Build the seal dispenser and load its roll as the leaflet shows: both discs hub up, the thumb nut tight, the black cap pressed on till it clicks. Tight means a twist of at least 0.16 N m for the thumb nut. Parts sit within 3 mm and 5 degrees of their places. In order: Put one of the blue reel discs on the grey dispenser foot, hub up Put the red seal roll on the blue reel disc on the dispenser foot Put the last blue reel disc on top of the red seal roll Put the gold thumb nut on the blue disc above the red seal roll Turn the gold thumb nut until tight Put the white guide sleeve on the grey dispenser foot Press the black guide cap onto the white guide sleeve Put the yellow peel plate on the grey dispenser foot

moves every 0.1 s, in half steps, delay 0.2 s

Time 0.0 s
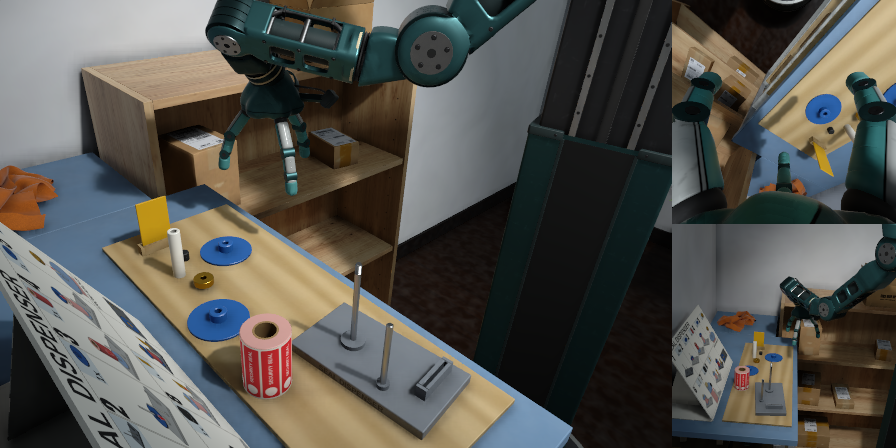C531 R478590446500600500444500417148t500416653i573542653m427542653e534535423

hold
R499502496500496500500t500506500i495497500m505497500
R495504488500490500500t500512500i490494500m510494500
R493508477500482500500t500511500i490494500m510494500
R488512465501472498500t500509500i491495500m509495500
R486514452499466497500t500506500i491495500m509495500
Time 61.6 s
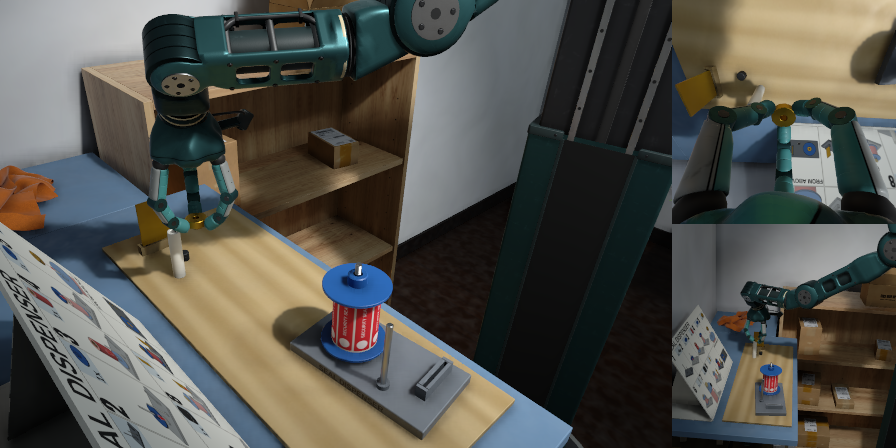C531 R457590400500600500531500405024t500479652i517510651m482510651e526521399

R540458481500472500500
R555462473500466500500
R563468467500464500500
R566476464500462500500
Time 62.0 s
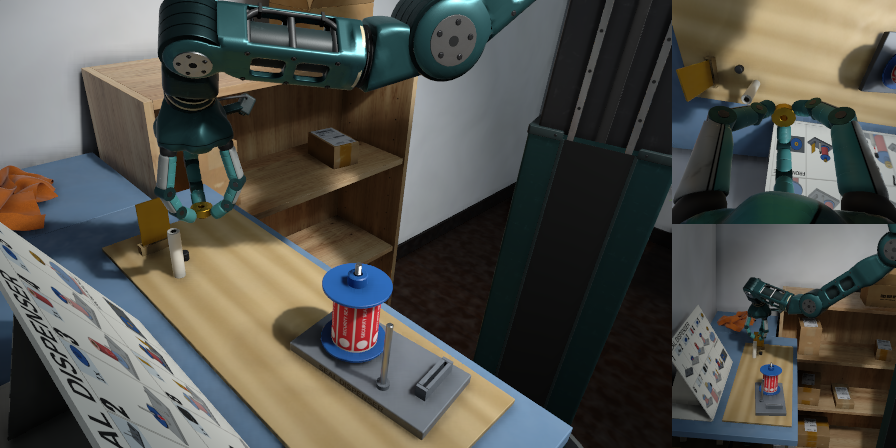C531 R462582397500600500546500411024t500479652i517510651m482510651e536531399

R566482462500464500500
R568486463501464498500
R569488461501464498500
R569490461501462498500
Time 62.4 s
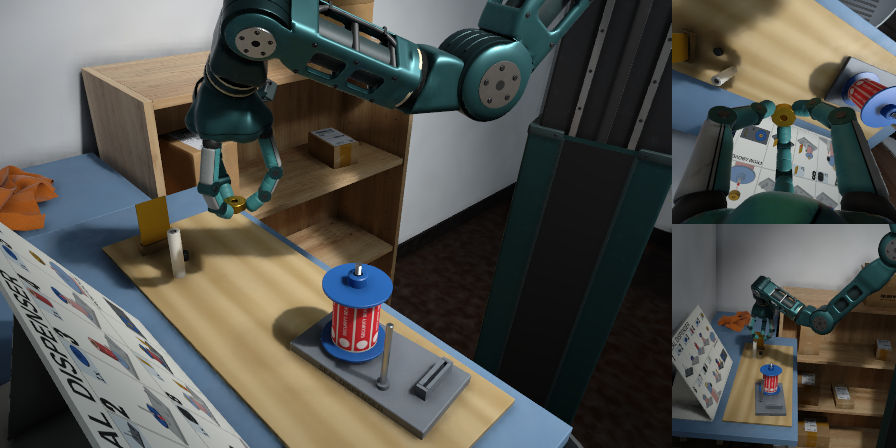C531 R476578390499600500567500426024t500479652i517510651m482510651e549540399

R571490460501462498500
R571492460498464499500
R571494460498464499500
R569496461500464500500
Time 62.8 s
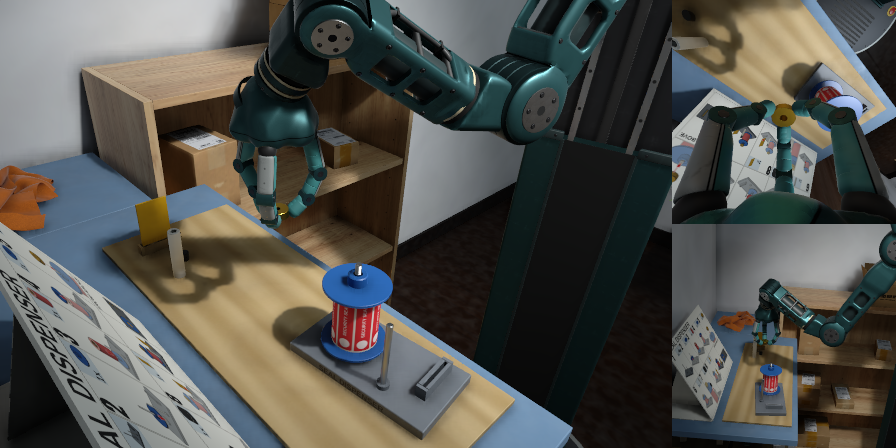C531 R491575382500600501585501447024t500479652i517510651m482510651e561546399

R568498463501464498500
R563508467499466497500
R553516471499470497500
R538520480500476500500
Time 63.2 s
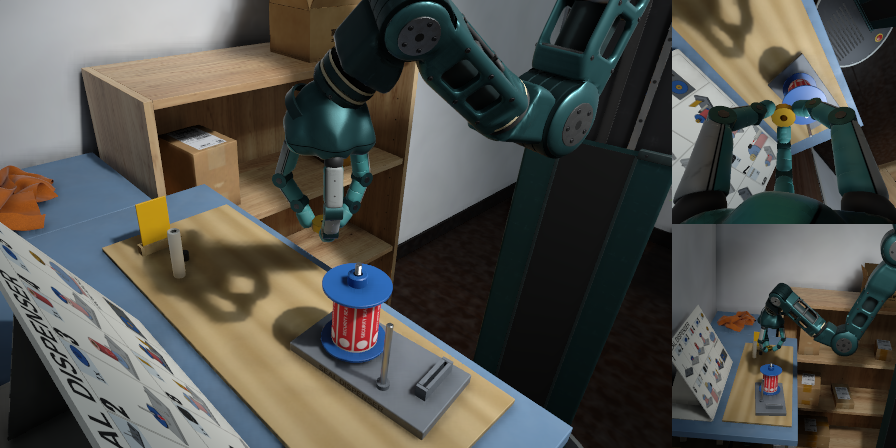C531 R505575374500600500596500470024t500479652i517510651m482510651e571550401

R520518490500484500500
R508512496498492499500
hold
hold
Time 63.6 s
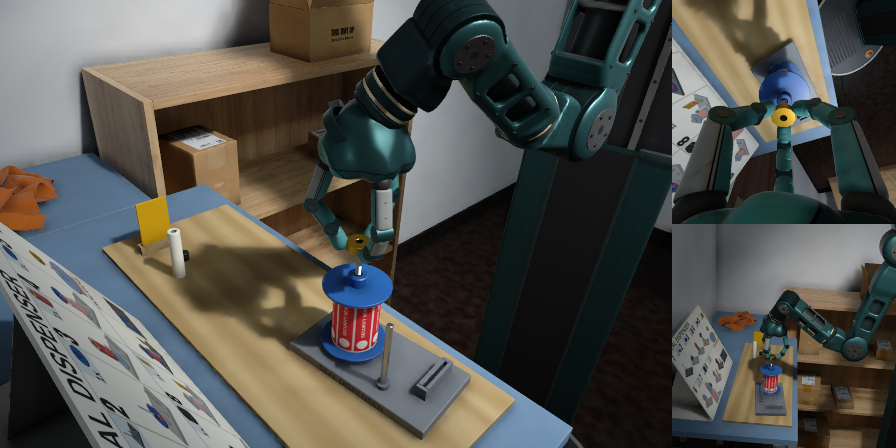C531 R512579370500600500599500485024t500479652i517510651m482510651e576551404

R500500500
hold
hold
hold
R499504502
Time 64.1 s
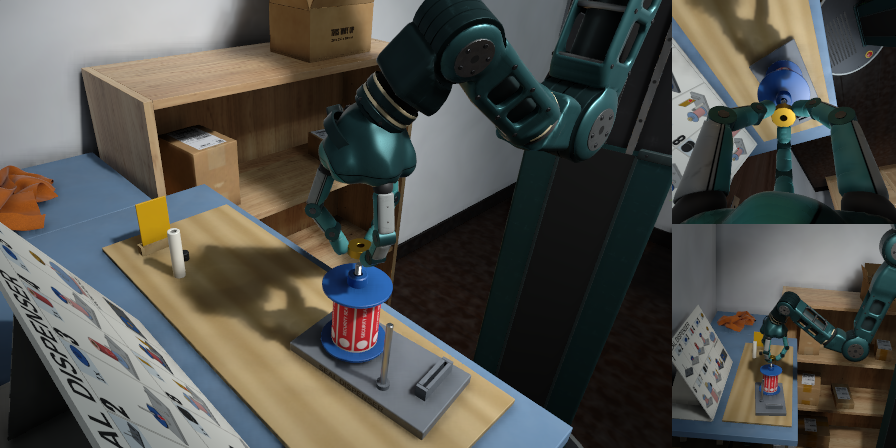C531 R512579370500600500599500486024t500479652i517510651m482510651e576551404

R499508504
R501510503
R502510501
R500512500
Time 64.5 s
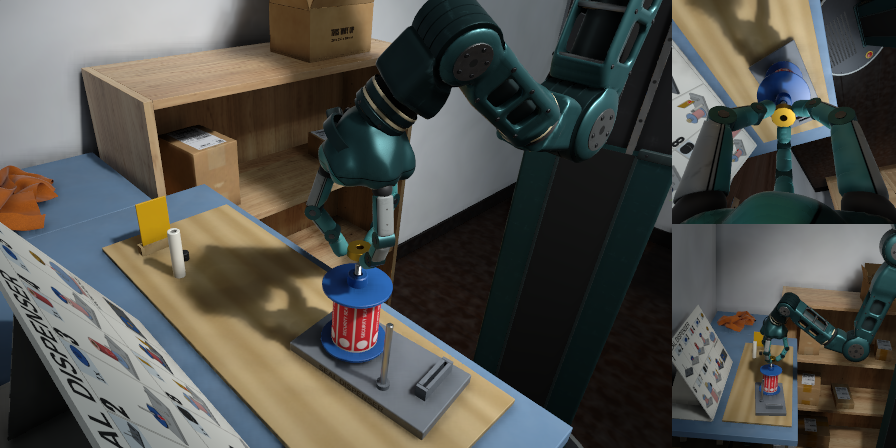C531 R512580370500600500599500486024t500479652i517510651m482510651e576551404

R500512500
R499512502
R501514503t500511495i487492493m513492494
Rt500513494i485491492m514491493
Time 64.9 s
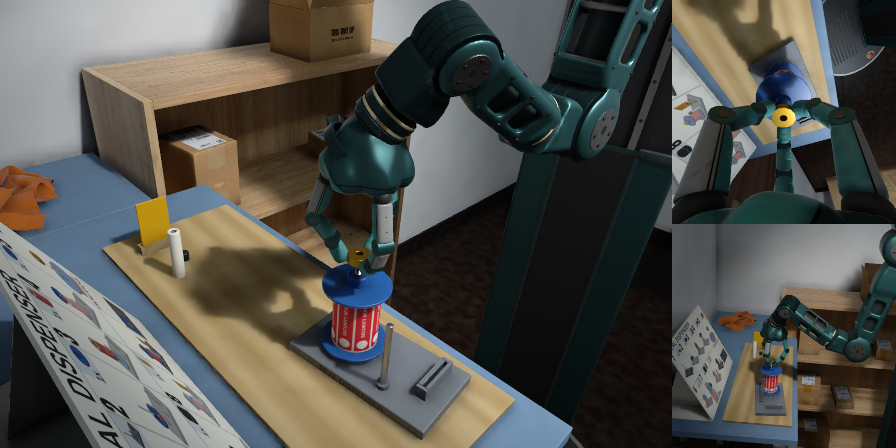C531 R512583370500600500599500486024t500479652i517510651m482510651e577551405

hold
Ri486491492m515491492
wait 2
R501500503502542501500
R501500504501584498500
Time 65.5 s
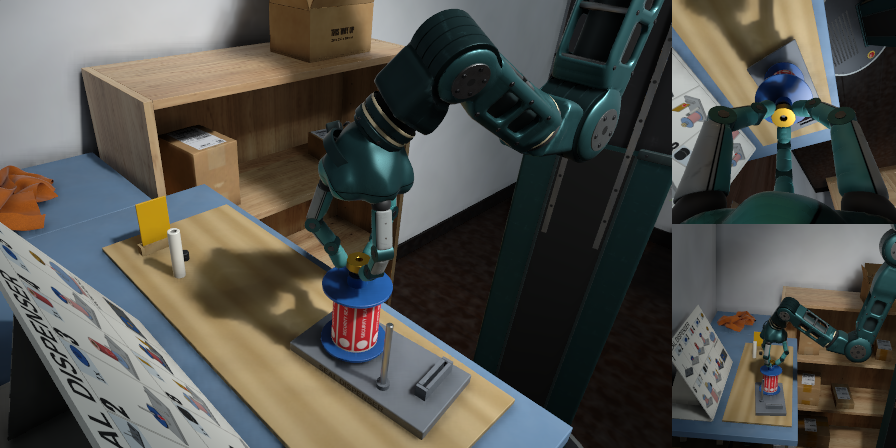C531 R512584370500600500599500486024t500479651i517510651m482510651e578552405

R501500503501606498500
R501500503502600501500t500510496i489494495m512493494
R499500502502564501500t500503499i496498499m504497499
R497500501501518498500t500499500i501500500m499500500
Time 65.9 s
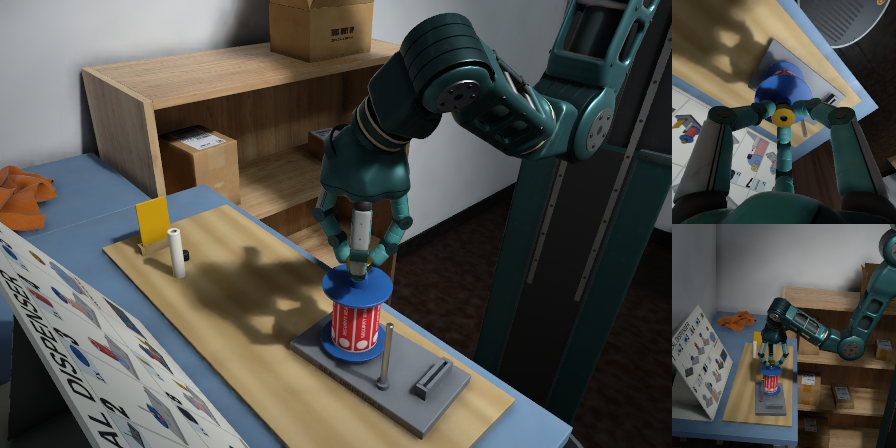C531 R512584370500600500571500429024t500480651i517510651m482510651e571549399

R497500501501458498500t500498500
R497500501500410500500t500498500i501501500m499501500
R499500502500386500500t500497500m498501500
R499500502500382500500t500501501i501501501m499501501
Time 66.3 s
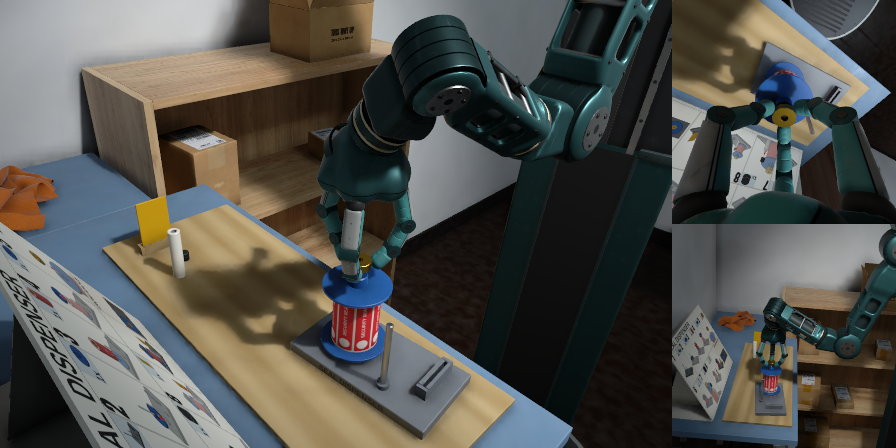C531 R512584370501600500583500444028t500478652i519511652m480512652e573550400

R500500500499382502500t500503501
R498498499497390501500m499500500
R498498499497430501500t500500499i498499499m502499499
R500498500497480501500t500506497i491495496m508495496
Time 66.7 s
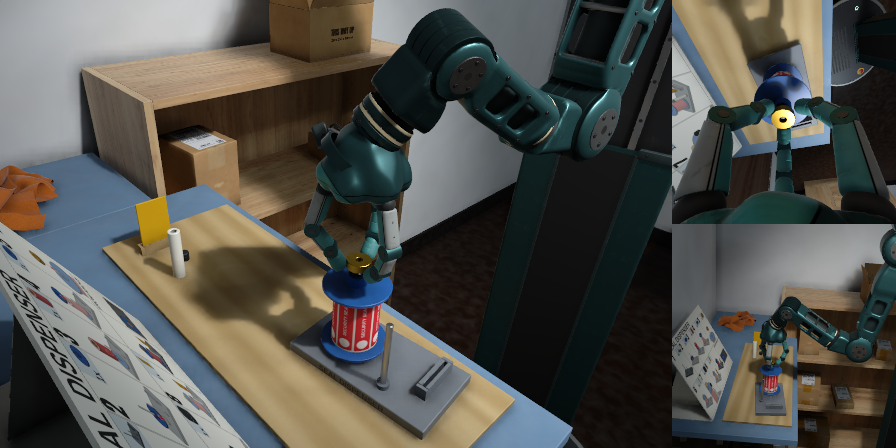C531 R512584371501600501597499522030t500478653i520512653m478512653e579552408

R503500499499542502500t500510495i485492493m514492494
R503500499500588500500t500507497i492495496m510494496
R501498498500612500500t500508497i492495496m510494496
R498498499500618500500t500509496i490494495m511493495
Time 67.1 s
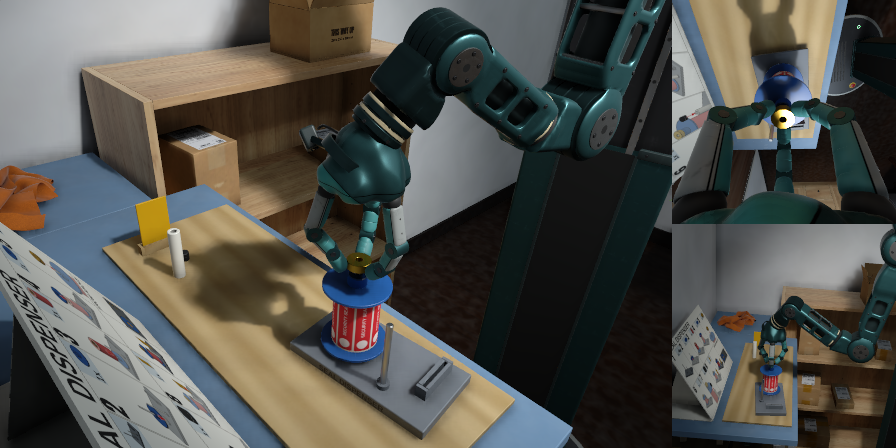C531 R512584371500600500600500504024t500479652i516509651m481511651e579552407

R498498499502618501500t500511495i489493494m513492493
R498498499502610501500t500508497i491494496m511493495
R496498499502572501500t500502499i497498498m504498498
R496498499500522500500t500499500i501500500m499500500
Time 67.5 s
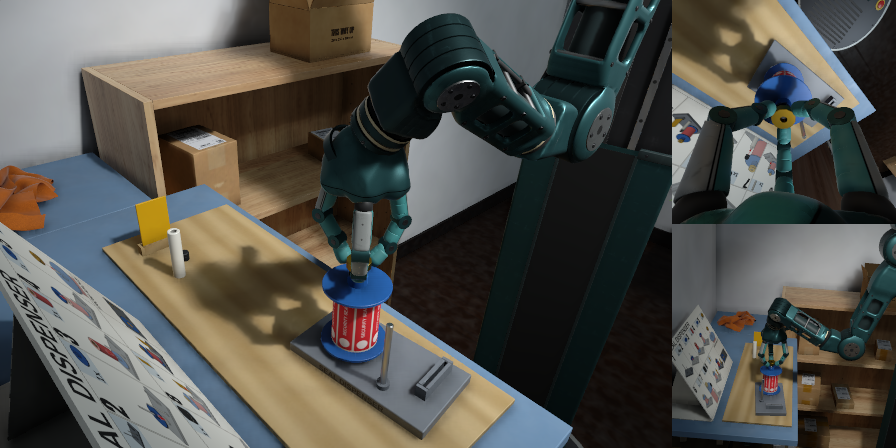C531 R512584371500600500572500430024t500480651i516509651m481511652e571549399

R498498499500458500500t500498500i501500500m499501500
R498498499500410500500t500498500i501500500m498501500
R500500500500388500500t500497500i501500499m498501500
R500500500500384500500t500498501i501501501m501499501
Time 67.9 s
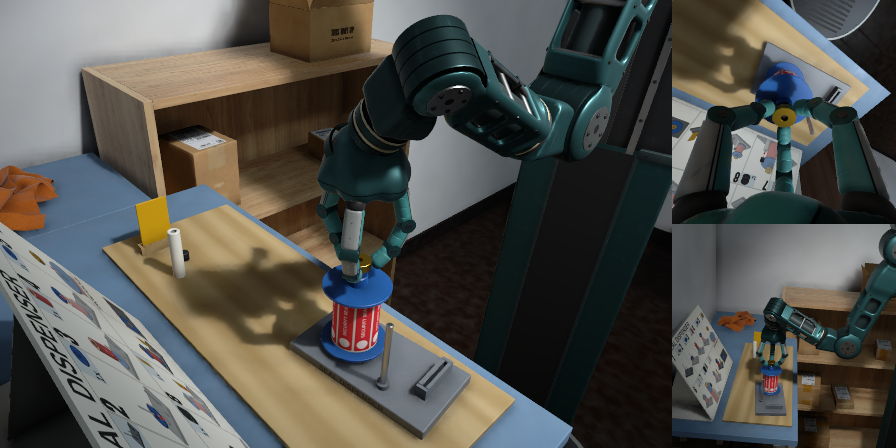C531 R512584370501600500584500445029t500478652i519511652m479512652e573550400

R499500502500384500500t500498501m503498501
R499500502497392501500i502501501
R499500502497430501500t500499500m505497500
R500500500497480501500t500505498i493496497m506496497
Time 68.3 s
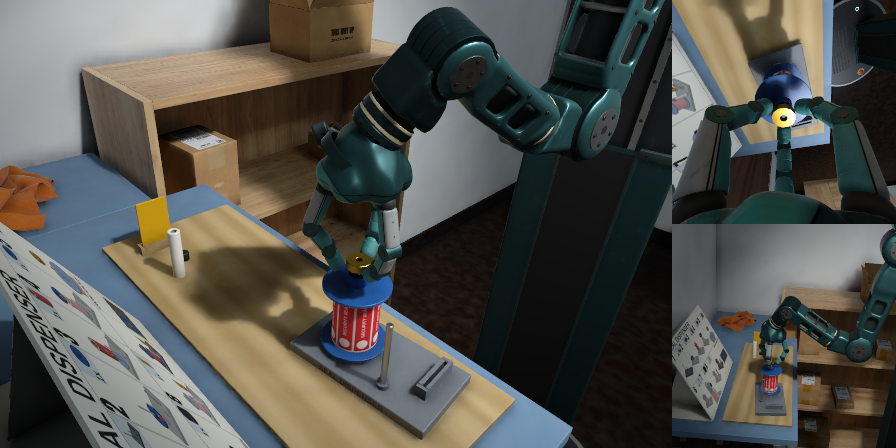C531 R512584370500600501597499523031t500475652i520512653m480511653e579552408

R502502501500542500500t500511496i486492494m513493493
R501502503501590498500t500514494i482490491m518490489
R499500502500612500500
R500500500500616500500
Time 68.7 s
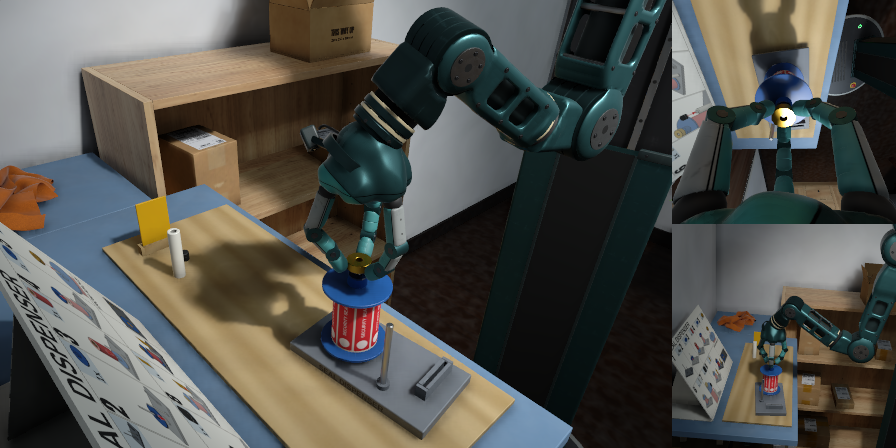C531 R512584370500600500600500504024t500479651i517510651m482510652e579552407

R499498502502618501500
R499498502502610501500t500508497i489494495m512493494
R497498501502570501500t500503499i496498498m504497498
R497498501500518500500t500499500i501500500m499500500
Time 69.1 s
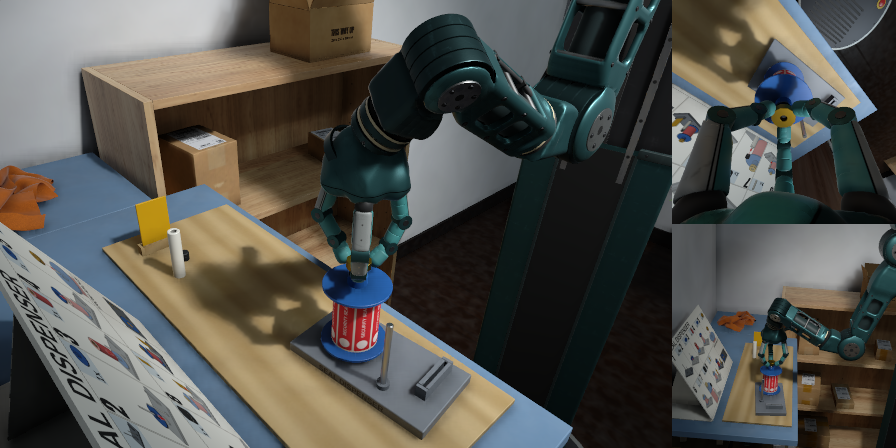C531 R512584370500600500577500436024t500480651i517510651m482510652e573550401

R499498502501456498500t500498500
R499500502501410498500t500498500i501500500m499501500
R501500503500388500500t500498500m499501500
R502500501498384499500t500500502i501501501
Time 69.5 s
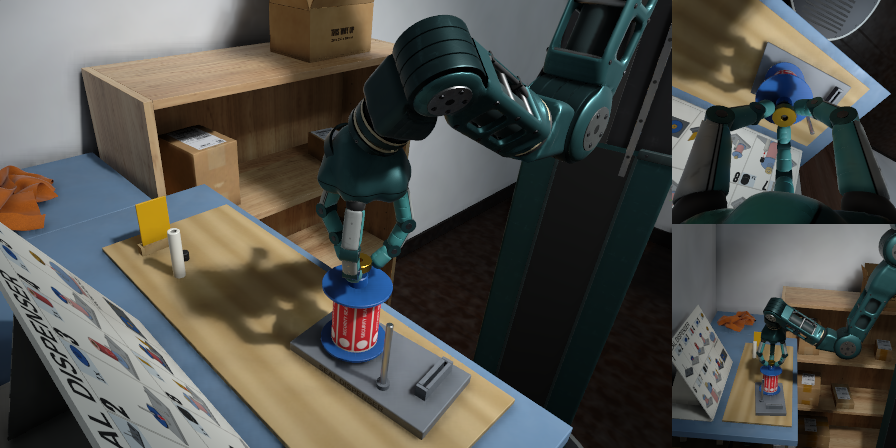C531 R512584370501600501583500445028t500478651i519511652m480512652e573550400

R500500500498382499500t500502502
R500500500497390501500t500503501
R500500500497430503500t500502499i497498499m503498499
R500500500497480501500t500507496i490494495m510494495
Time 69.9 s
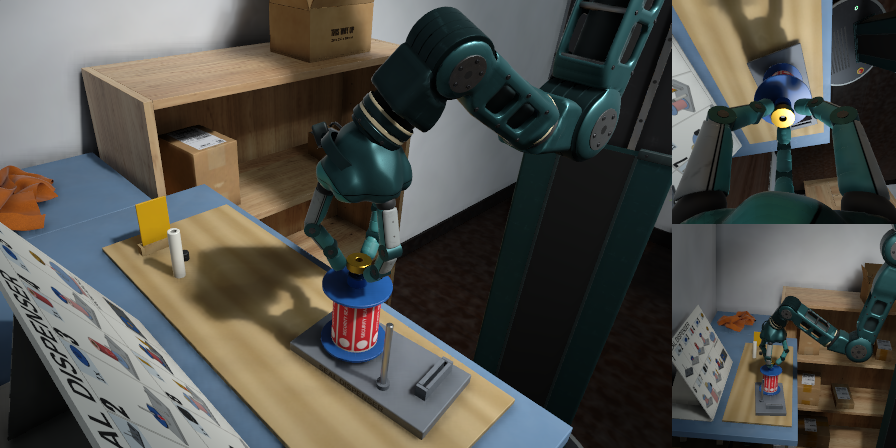C531 R512584371501600501598499522030t500478653i520512653m479512652e579552408

R500500500500540500500t500511494i484491492m516491492
R501500498500588500500t500506497i493496497m510494496
R501498498500612500500t500507497i493496496m511494495
R498498499500618500500t500508497i491494496m512493495
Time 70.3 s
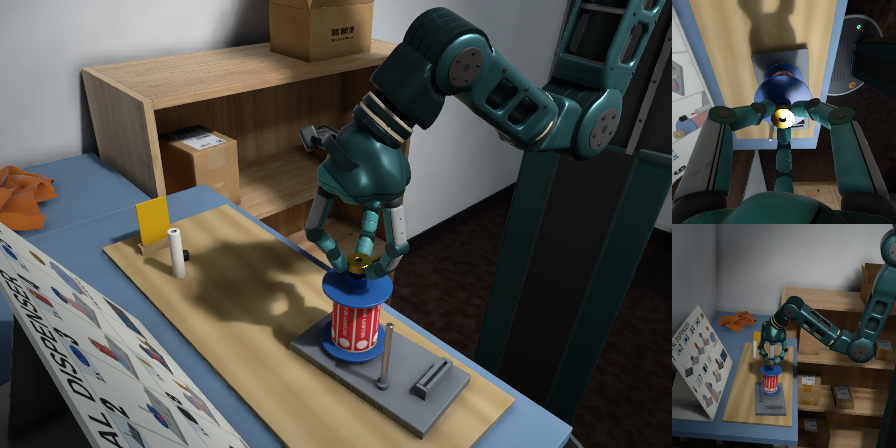C531 R512584371500600500600500504024t500479651i516509651m481511651e579552407

R498498499500618500500t500510496i489493494m514492493
R498498499502610501500t500508497i491494496m511493495
R498498499502570501500t500502499i497498498m504498498
R498498499502520501500t500499500i501500500m499500500
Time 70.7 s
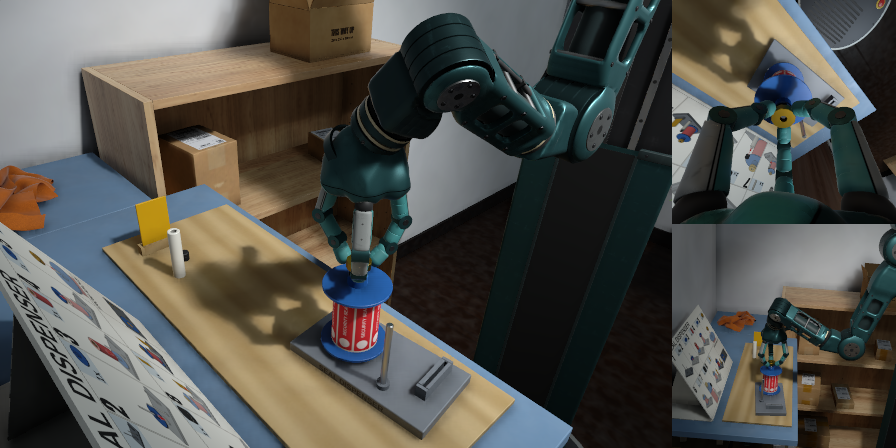C531 R512584370500600500571500430024t500480651i517510651m481511652e571549399

R498498499500458500500t500498500m499501500
R498500499500410500500t500498500i501501500m498501500
R499502502501388498500t500498500m498501500
R499500502500384500500t500501501i501501501m501499501
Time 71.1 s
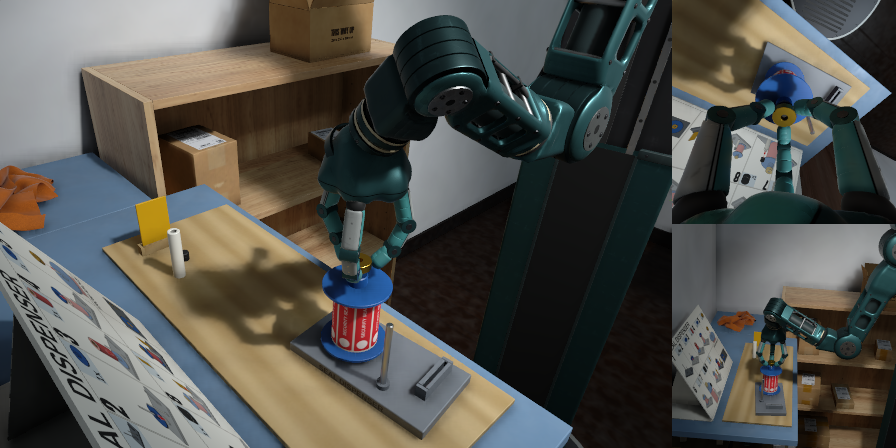C531 R512584370500600500583500445029t500478652i519511652m480512652e573550400

R499500502498384499500t500503501m503498501
R502500501497392501500t500504501
R500500500499430502500t500504500m502499500
R502500501499480502500t500505497i493496497m507496496
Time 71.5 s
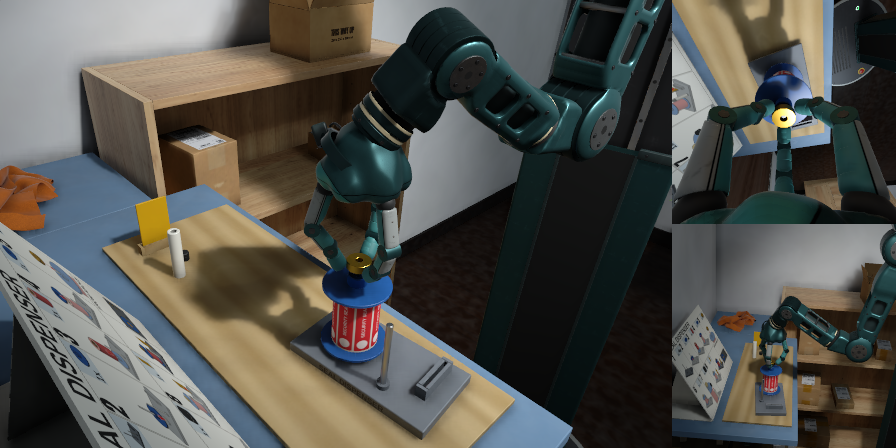C531 R512584370500600500597499522029t500479653i520512653m480512653e579552408

R502500501498542499500t500509495i487492494m514492493
R504500501499588497500t500511494i485491492m517490491
R502500501500612500500t500513494i486492493m517490491
R499500502502616501500i486492493m517490491
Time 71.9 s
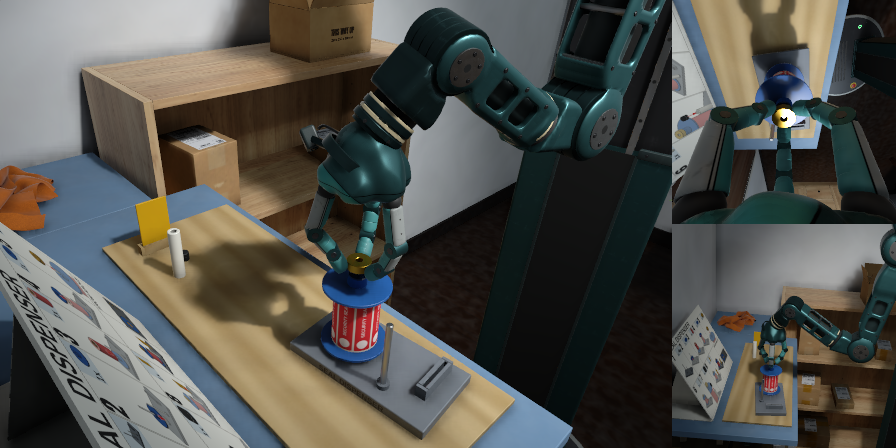C531 R512584370500600500600500504024t500480652i517510651m481511652e579552407

R500498500502618501500
R500498500500610500500t500509496i489494495m513492494
R498498499500570500500t500503499i496498498m505497498
R498498499500526500500t500499500i501500500m499500500
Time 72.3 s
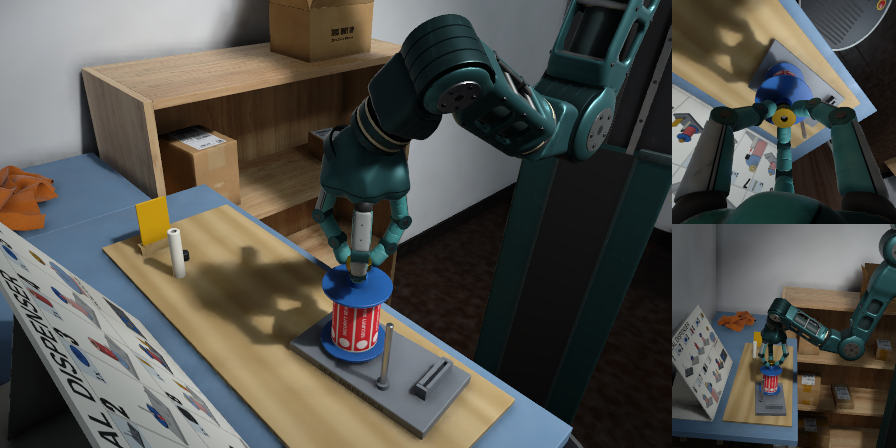C531 R512584370500600500571500430024t500481652i517510651m481511652e571549399

Rt500498500m499501500
Rt500498500i501500500m498501500
Rt500498500i501501500m498501500
Rt500497500i502501500m498501500
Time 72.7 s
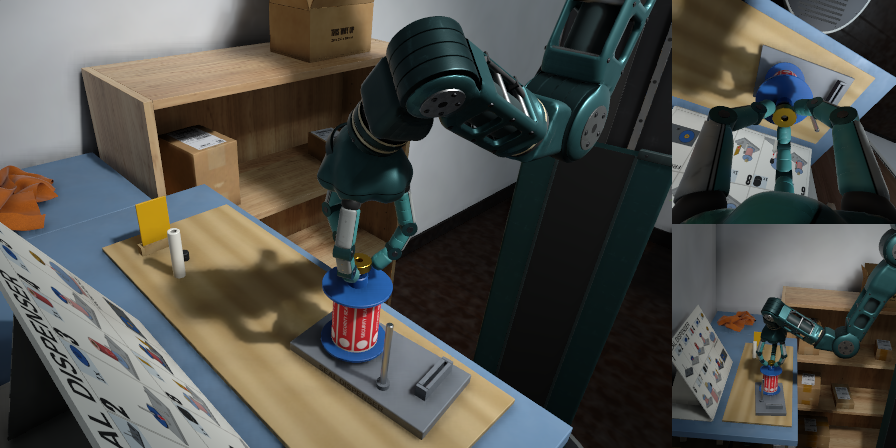C531 R512584370500600500562500422028t500479652i519511652m479512653e570549397

hold
R500500500500486500500
R502500501500446500500t500499500
R502500501501406498500t500499500
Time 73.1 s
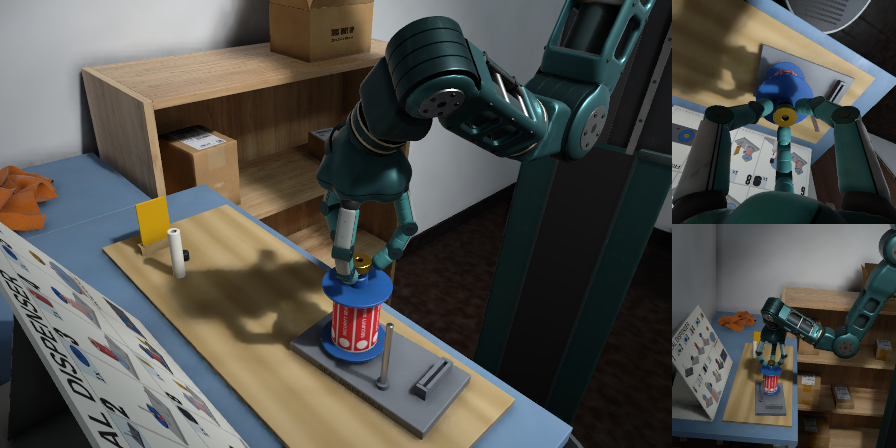C531 R511584370500600500565500424033t500476652i521512652m478513653e570549398

R501500503500388500500t500499500i501500500
R501500503499384502500t500503501i498499501m504498500
R499500502499384502500i497498501m505497500
R498500499499398502500t500505500i496498500
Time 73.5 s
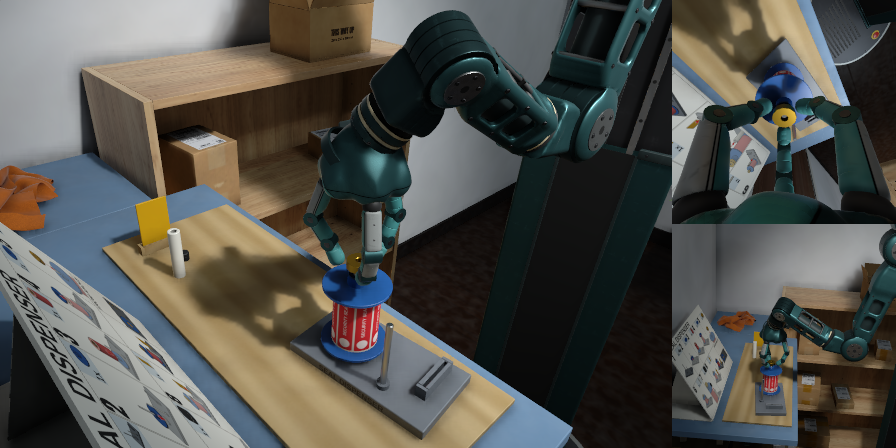C531 R512584370501600501599499487033t500475652i521512652m478513653e577551405

R498500499497440501500t500502499i498499499m502499499
R499500502498492499500t500506497i493496496m509495495
R501500503500554500500t500510496i487493494m514492493
R502500501500596500500t500509496i489493494
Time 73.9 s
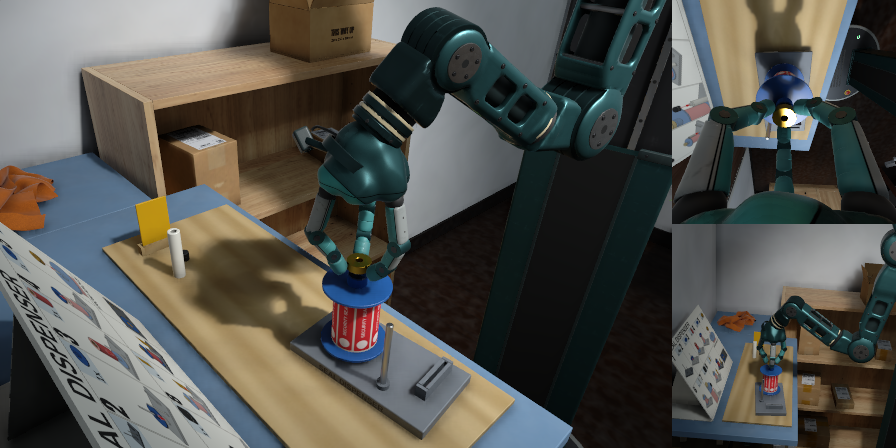C531 R511584370500600500595500531027t500479652i518511652m480512653e580552408

R500498500500616500500t500509496m514492493
R500498500500618500500t500510496i488493494m516491492
R501498498500618500500t500511495i486492493m518490491
R498498499500602500500t500507497i490495496m512493495
